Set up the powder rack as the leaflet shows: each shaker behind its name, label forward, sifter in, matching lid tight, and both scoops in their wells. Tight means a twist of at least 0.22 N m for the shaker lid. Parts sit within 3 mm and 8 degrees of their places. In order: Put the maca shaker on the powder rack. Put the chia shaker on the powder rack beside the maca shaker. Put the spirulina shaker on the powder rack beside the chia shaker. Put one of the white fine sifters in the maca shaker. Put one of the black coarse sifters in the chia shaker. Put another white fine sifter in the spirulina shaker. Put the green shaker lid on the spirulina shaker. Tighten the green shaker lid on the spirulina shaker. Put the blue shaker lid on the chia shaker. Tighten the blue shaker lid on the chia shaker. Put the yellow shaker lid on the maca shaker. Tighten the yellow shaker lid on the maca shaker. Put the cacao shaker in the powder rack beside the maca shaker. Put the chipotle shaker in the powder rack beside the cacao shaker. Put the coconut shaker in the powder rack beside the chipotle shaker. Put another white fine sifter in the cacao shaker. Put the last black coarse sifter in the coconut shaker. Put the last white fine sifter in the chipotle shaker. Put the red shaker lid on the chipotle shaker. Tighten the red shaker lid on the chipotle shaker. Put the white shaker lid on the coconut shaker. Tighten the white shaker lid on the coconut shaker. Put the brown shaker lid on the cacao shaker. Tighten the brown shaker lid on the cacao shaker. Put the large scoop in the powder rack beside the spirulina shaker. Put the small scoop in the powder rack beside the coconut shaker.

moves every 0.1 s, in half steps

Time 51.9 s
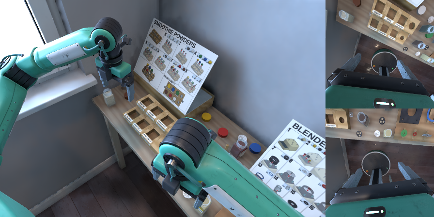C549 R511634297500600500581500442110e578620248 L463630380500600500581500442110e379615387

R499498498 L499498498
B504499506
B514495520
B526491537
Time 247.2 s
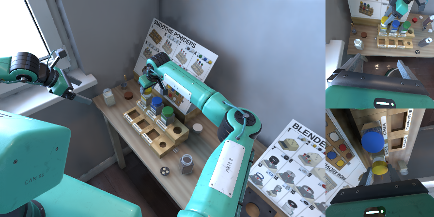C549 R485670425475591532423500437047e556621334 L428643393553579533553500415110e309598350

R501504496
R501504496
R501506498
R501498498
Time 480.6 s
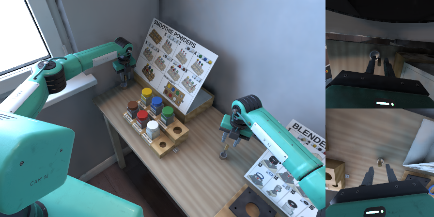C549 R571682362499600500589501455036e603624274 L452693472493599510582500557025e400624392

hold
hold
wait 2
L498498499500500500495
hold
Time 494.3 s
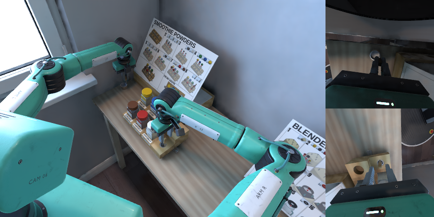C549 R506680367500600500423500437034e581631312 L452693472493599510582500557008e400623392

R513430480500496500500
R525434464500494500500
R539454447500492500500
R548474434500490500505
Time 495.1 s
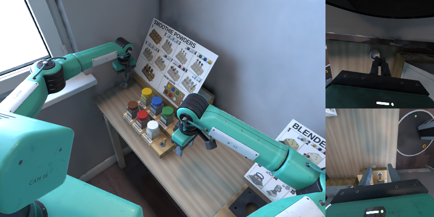C549 R524665342500600501432501427052e597623290 L452693472493599510582500557008e400623392

R552484427498488501500
R551486429498490499503
R546486435499490498500
R540486443500492500503e519484420
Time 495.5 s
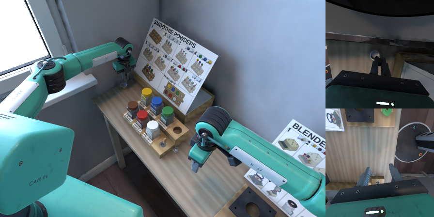C549 R535662328500600501438501422058e604620270 L452693472493599510582500557008e400623392

R533490449498494501500
R529492456500494500500
R523494464500494500500
R517494472
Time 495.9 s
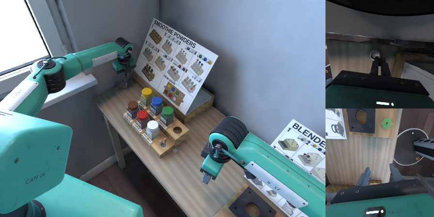C549 R541660319499600501441500419058e606618255 L452693472493599510582500557008e400623392

R512496482498498499500
R507496490499498498504
hold
R499498496500500500497
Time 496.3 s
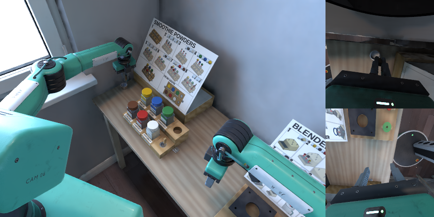C549 R543660317500600501442501419062e607617251 L452693472493599510582500557008e400623392

hold
hold
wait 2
L497490497
L498482494
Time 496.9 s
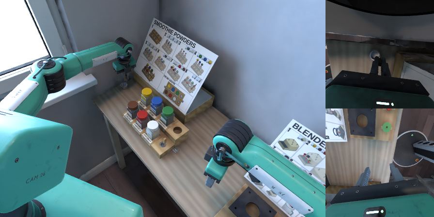C549 R543660317500600500442500419059e607617251 L452693472493599510582500557008e400622392

L500468492
L503456489
L508440485500502500500
R498498499 L514428477500504500500
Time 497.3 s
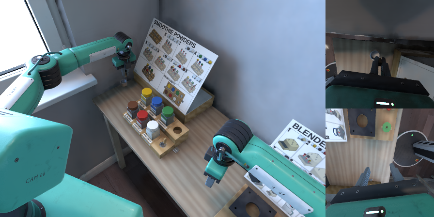C549 R543660317500600500442500419059e607617251 L453684470493599510582500557008e397617393

L520422467500508500500
L523422458500512500500
L526422453500514500500
L526424451498514501500
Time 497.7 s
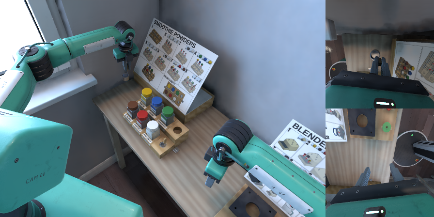C549 R543660317500600500442500419059e607617251 L459667461494599511587500550008e392608393

L531432448498516501500
L535436442499520498500
L540444437499524498500
L547452430498526501500
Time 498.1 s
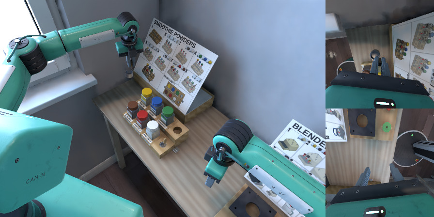C549 R543660317500600500442500419059e607617251 L466654451496599512592499538008e390601393

L550466429498528501500
L552478429500532500500
L554488426500534500500
L552494427500534500500
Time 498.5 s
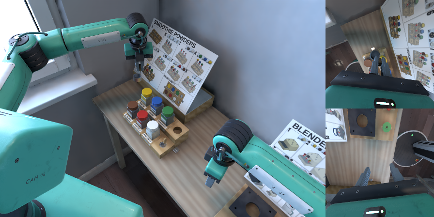C549 R543660317500600500442500419059e607617251 L479648433498599513599500513008e393599392

L554498426500534500500
L556498428498534501500
L558498425498534499500
L558498425499534498500
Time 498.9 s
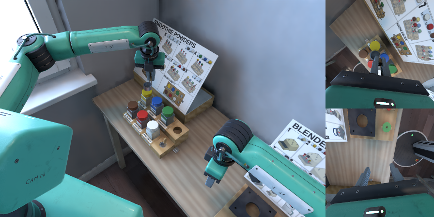C549 R543660317500600500442500419059e607617251 L492648417501599512599500486008e400598392

L558498425500534500500
L558498427500534500500
L557498430500534500500
L555498430500534500500e549496490
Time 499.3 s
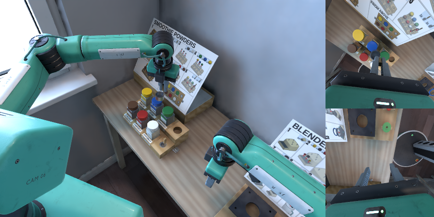C549 R543660317500600500442500419059e607617251 L505648401504599512592501461008e410598390

L556498426499536498500
L554502426499536498500
L548518434500534500500
L538534445500530500500
